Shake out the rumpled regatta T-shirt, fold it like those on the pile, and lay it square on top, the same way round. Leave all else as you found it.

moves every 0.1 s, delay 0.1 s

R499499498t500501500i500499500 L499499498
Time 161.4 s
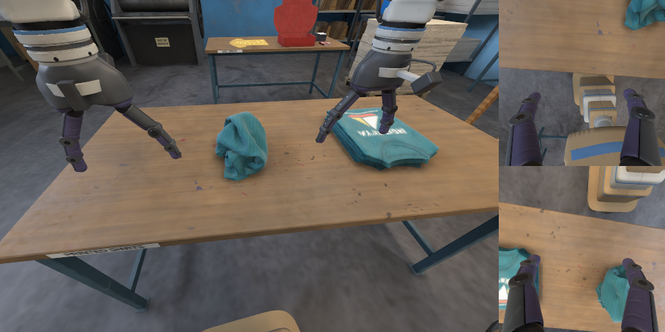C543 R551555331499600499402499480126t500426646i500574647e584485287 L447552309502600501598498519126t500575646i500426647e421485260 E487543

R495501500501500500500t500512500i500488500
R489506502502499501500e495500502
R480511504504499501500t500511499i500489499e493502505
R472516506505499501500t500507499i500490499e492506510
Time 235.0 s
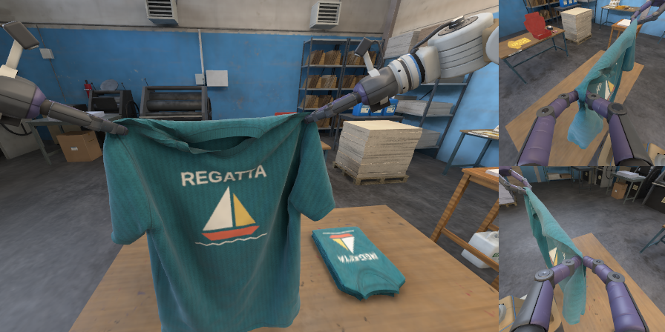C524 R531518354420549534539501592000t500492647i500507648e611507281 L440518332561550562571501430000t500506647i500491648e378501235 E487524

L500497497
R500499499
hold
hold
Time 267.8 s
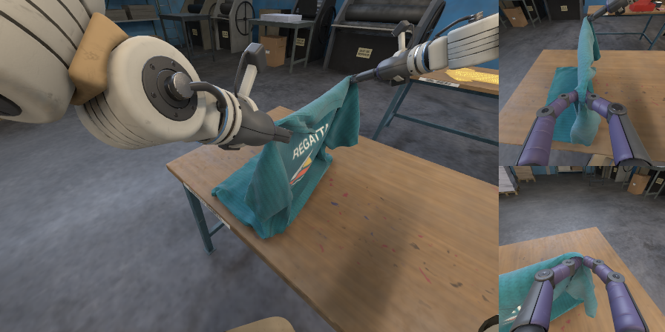C542 R573546391465550579592501540000t500492647i500508649e621531290 L510545323555550567577501436000t500505647i500491648e418503273 E486542

B496497500
B488492500
B478486499
B468481499
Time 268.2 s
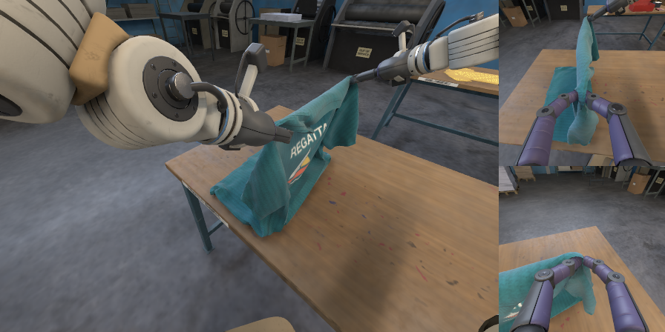C542 R574546390465550579592501540000t500492647i500508649e622531289 L511545322555551567577501436000t500505647i500491648e420502272 E486542

B460476499
B453471499
B449469499
B448468499
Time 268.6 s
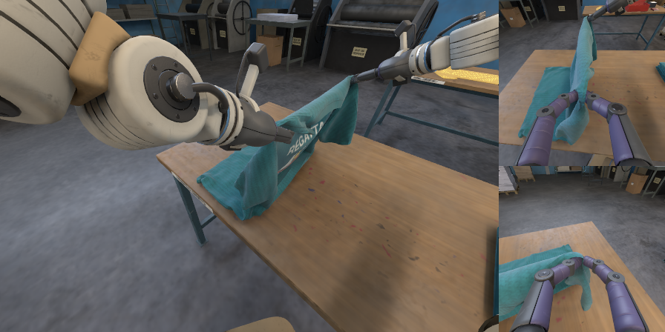C542 R574545390465550579592501540000t500492647i500508649e621531290 L510545322555550567577502436000t500505647i500491648e419502273 E486542

B447467499
B450469499
B454472499
B461476499
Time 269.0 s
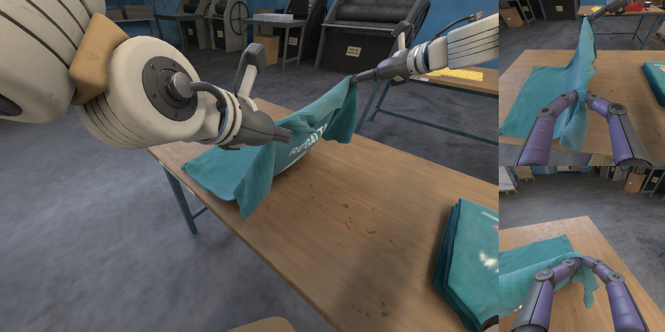C542 R573546391465550579592501540000t500492647i500508649e620531291 L510545323555550567577502436000t500505647i500491648e418503273 E486542

B470481499
B479487499
B490494500
hold
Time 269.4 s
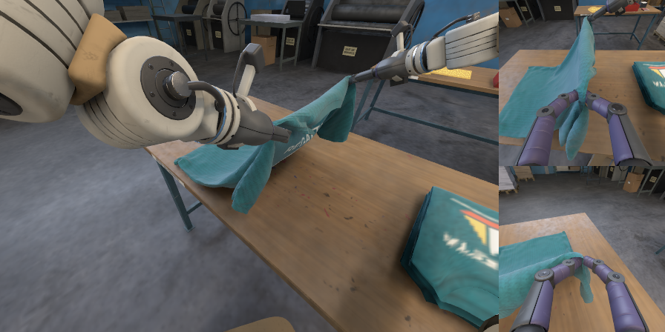C542 R573546391465550579592501540000t500492647i500508649e619530291 L509545323555551567577502436000t500505647i500491648e417503274 E486542

hold
hold
hold
hold
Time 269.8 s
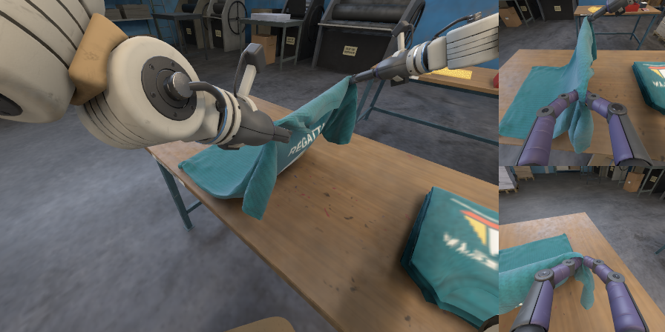C542 R573546391465550579592501540000t500492647i500508649e621531290 L510545323555550567577501436000t500505647i500491648e418503273 E486542

hold
hold
hold
hold
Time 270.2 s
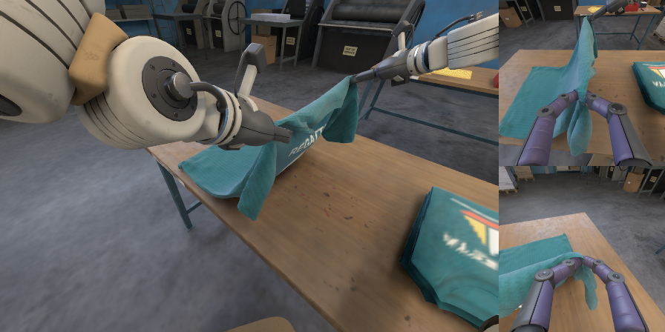C542 R573546391465550579592501540000t500492647i500508649e621531290 L510545323555550567577501436000t500505647i500491648e418503273 E486542

hold
hold
hold
hold
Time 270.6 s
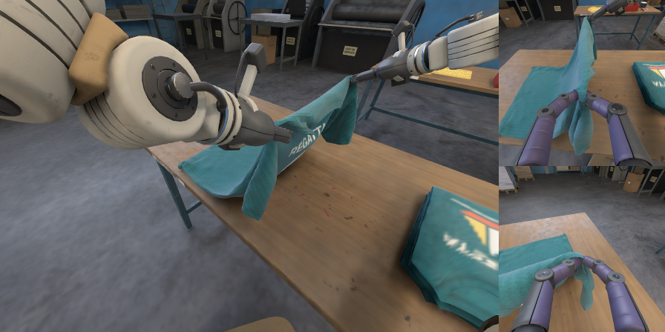C542 R573546391465550579592501540000t500492647i500508649e621531290 L510545323555550567577501436000t500505647i500491648e418503273 E486542

hold
hold
hold
hold
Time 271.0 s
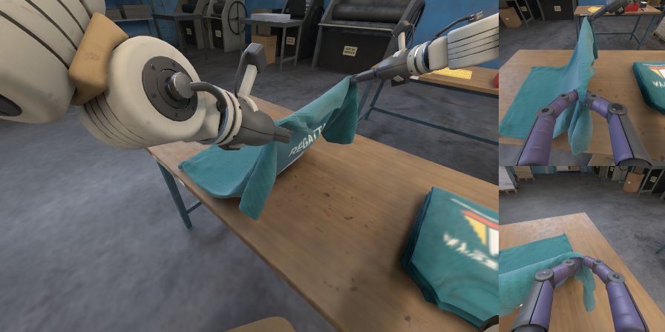C542 R573546391465550579592501540000t500492647i500508649e621531290 L510545323555550567577501436000t500505647i500491648e418503273 E486542

hold
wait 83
R498498499 L498498499 B499499500
R497498500 L497498500 B498499500
R496498501 L497498501 B496498500
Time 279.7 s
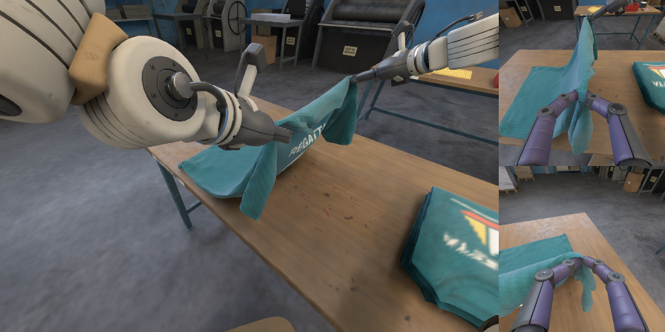C542 R573546391465550579592501540000t500492647i500508649e621530290 L510545323555550567577501436000t500505647i500491648e418503273 E486542

R495498502 L495499502 B495497500
R494498504 L493499504 B494496500
R493498505 L492499505 B493495500
R491498506 L491498506 B491494500
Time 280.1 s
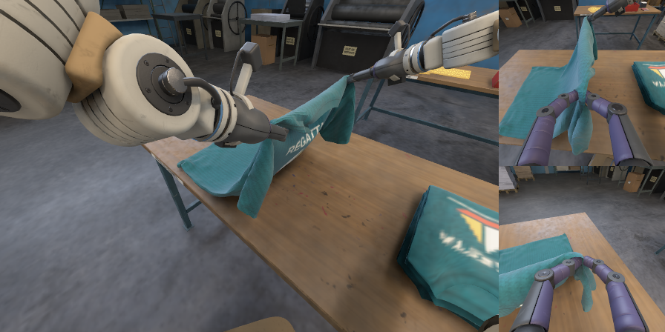C542 R571546393465550579592501540000t500492646i500508649e619530292 L508545325555550567577502436000t500505647i500491648e416504273 E486542

R490497506 L491498506 B490494500
R490497507 L490499507 B489493500
R488498509 L488499508 B488492500
R488499510 L488498509 B487492500
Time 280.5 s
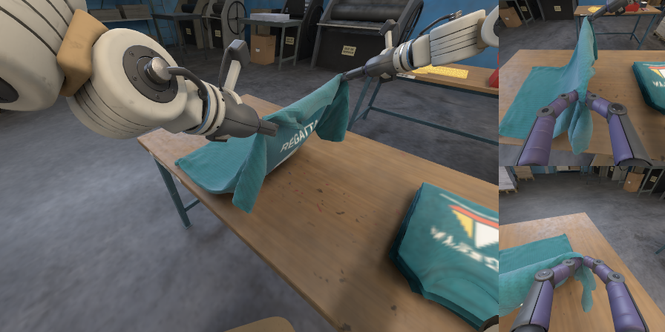C542 R567545396465550579592501540000t500492646i500508649e616529296 L504545328555551567577502436000t500505647i500491648e413506273 E486542

R487498509 L488498510 B486492500
R487498509 L487498510 B486491500
R487498510e487493509 L486498510 B486491500
R487499511 L487499511 B486491500
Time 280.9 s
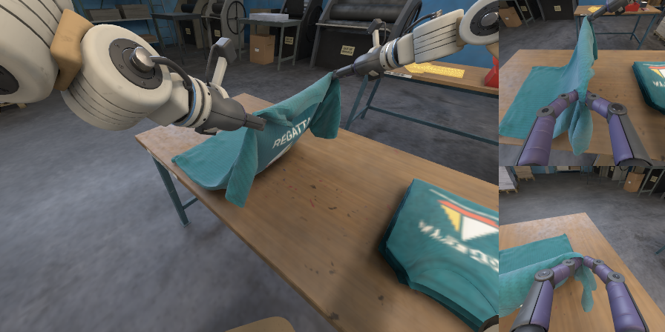C542 R562546401465550579591501540000t500492646i500508649e611527299 L499545333555550567577501436000t500505647i500491648e408508273 E486542

R486497510 L486499511 B486491500
R486498511 L486499511 B485490500
R487498510 L487498510 B485491500
R488498509 L487498509 B486491500
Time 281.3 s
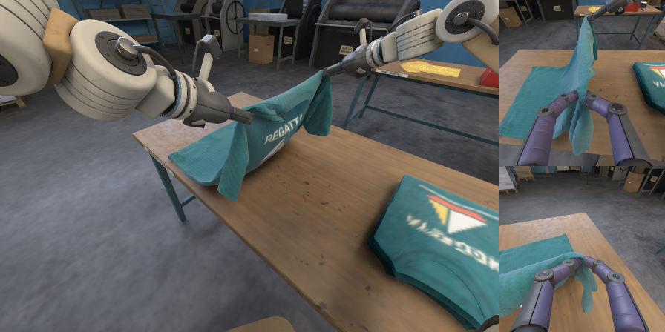C542 R557546406465550579591501540000t500492646i500508649e605525303 L494545339555551567577501436000t500505647i500491648e405510272 E486542

R487497509 L487498509 B487491500
R488498510 L488499510 B487492500
R489498508 L490499508 B488493500
R490497506 L490498507 B489493500
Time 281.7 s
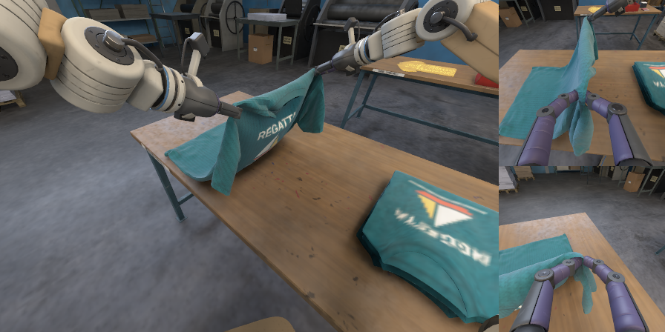C542 R553546411465550579591501540000t500492646i500508649e599523306 L489545343555551567577501436000t500505647i500491648e401512272 E486542

R491498506 L490498507 B490493500
R492499506 L492498506 B491494500
R492498504 L493499504 B493495500
R494498503 L493499503 B494497500
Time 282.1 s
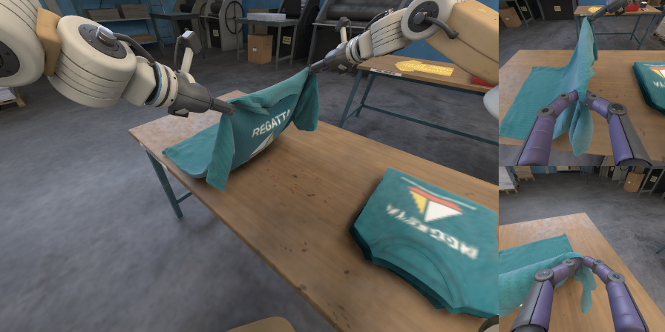C542 R549546414465550579592501540000t500492646i500508649e595522308 L486545346555551567577501436000t500505647i500491648e400513272 E486542

R495498502 L494499502 B495497500
R497498500 L496498500
R498498499 L499498500 B499499500
L499499500
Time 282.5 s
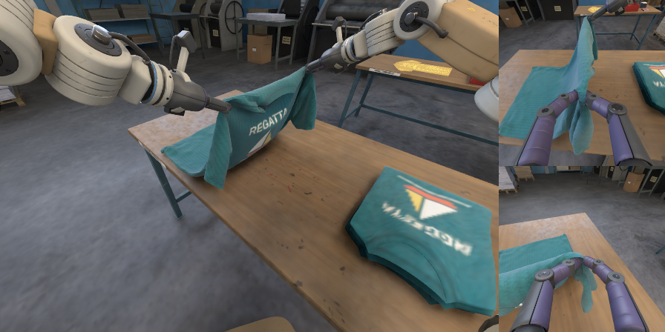C542 R548545416465550579592501540000t500492646i500508649e593522309 L484545348555550567577502436000t500505647i500491648e399513272 E486542

hold
hold
hold
hold
hold
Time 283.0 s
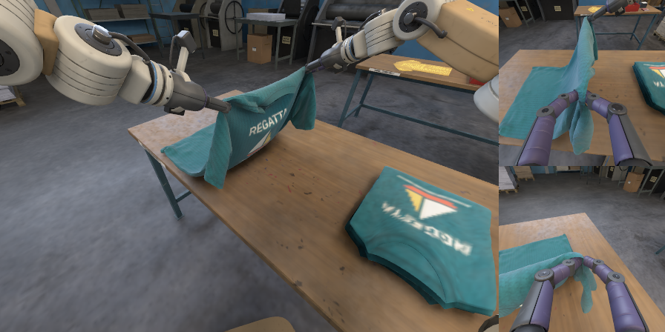C542 R548545416465550579592501540000t500492646i500508649e593522309 L485545348555550567577501436000t500505647i500491648e399513272 E486542

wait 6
R503503497 L503499498
R508509497e505502499 L507499498
R513516496e510503497 L512500499500499500500
R515519496499500500500e510504496 L514500499
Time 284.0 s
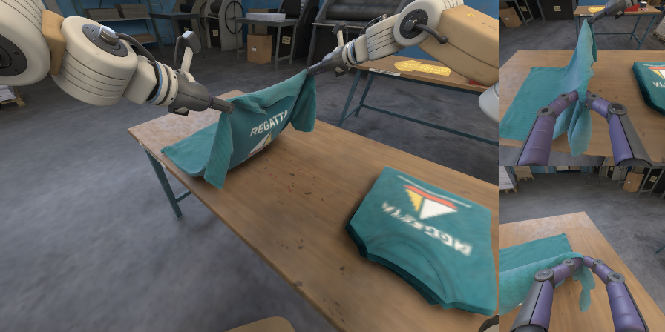C542 R551549415465550579592501540000t500493646i500508649e596522308 L487545348554551567577501436000t500505647i500491648e402513273 E486542

R515521495e511506496 L516502497499499500500
R514521494e511506496 L515503496499499500500
R514522492500500499500e512506495 L514504494
R513522491499500499500e511505494 L512504494500499500500
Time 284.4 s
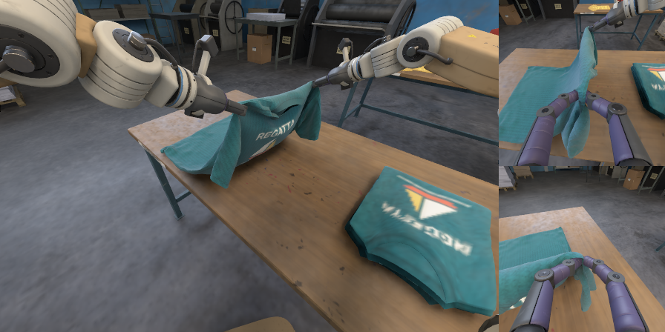C542 R557559414465551579592501540000t500493646i500508649e602524305 L494547347554552567578501437000t500505647i500491648e407512275 E486542

R511521490e510505495 L511504493500499500500
R510521490499500500500e509510497 L510505492500499501500
R509522489499501499500e509510496 L508506491
R507523487499501499500e509510496 L507508490499500501500
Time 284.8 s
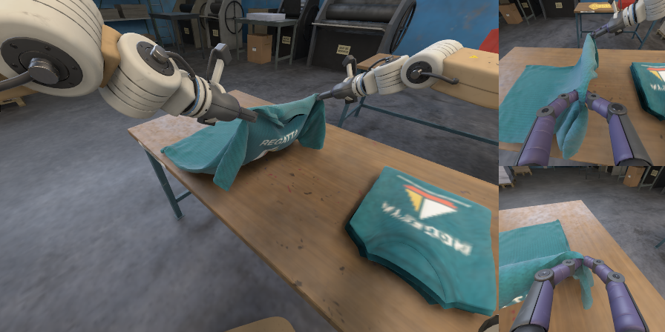C542 R562569410466552578592501539000t500493646i500508649e607527302 L498550345552552567579501438000t500505647i500491648e411512276 E486542

R505523485499501499500 L506510489
R504522484498501500500 L505511487499501500500
R502523481 L504513486499501500500
R500522480498500499500 L503514485499501501500
